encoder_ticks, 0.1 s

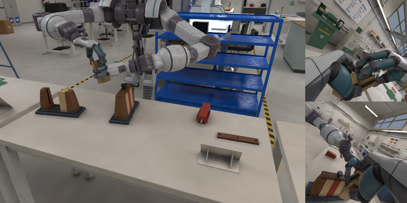R joints 99 41 -88 106 102 -33 -17, 664 78 283, 7 36 -93, 26 89 36, 47, tips 22 23 153, 29 91 154, 6 91 154. L joints 68 59 -65 105 131 -23 16, 678 94 254, -19 -94 -29, -98 19 1, 39, tips 21 -29 152, 30 -88 155, 5 -88 155. Torso joints 531. Base. Camera 1639 748 627, -84 -31 -44, -35 94 1
3177,2509,1049,3249,3207,1676,1850,47,22,23,153,29,91,154,6,91,154,2816,2719,1305,3247,3538,1792,2233,39,21,-29,152,30,-88,155,5,-88,155,531,0,0,2048

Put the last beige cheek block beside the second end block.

3173,2509,1049,3248,3207,1677,1846,33,25,62,142,29,66,148,6,77,150,2811,2718,1308,3245,3541,1790,2228,40,20,-28,152,29,-88,155,5,-89,155,531,0,0,2048
